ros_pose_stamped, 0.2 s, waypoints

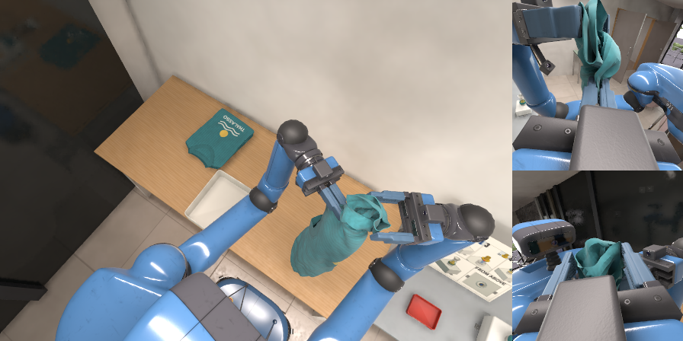R 416 -126 1819, -56 80 22, 82 57 0, 70. L 416 -74 1746, -47 -88 0, -88 47 0, 7. Base. Camera 149 -31 2388, 34 24 -91, 57 -82 0
right_pose: {position: {x: 0.4155, y: -0.1255, z: 1.8192}, orientation: {x: -0.290, y: -0.553, z: -0.362, w: 0.692}}
right_gripper: {position: 0.0696}
left_pose: {position: {x: 0.4159, y: -0.0738, z: 1.7458}, orientation: {x: 0.363, y: -0.607, z: 0.363, w: 0.606}}
left_gripper: {position: 0.0069}
base: {forward: 0.0000, left: 0.0000, turn_left: 0.000}

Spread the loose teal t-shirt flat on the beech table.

right_pose: {position: {x: 0.4155, y: -0.1255, z: 1.8192}, orientation: {x: -0.289, y: -0.554, z: -0.362, w: 0.692}}
left_pose: {position: {x: 0.4158, y: -0.0739, z: 1.7460}, orientation: {x: 0.362, y: -0.608, z: 0.363, w: 0.606}}
left_gripper: {position: 0.0056}
base: {forward: 0.0000, left: -0.0001, turn_left: 0.000}
